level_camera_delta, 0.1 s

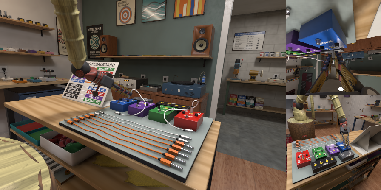R -77 156 803, 75 47 47, -53 0 85, 9. Camera 253, 1 20 98, 100 -4 0

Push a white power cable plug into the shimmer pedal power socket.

R500505499500500500496
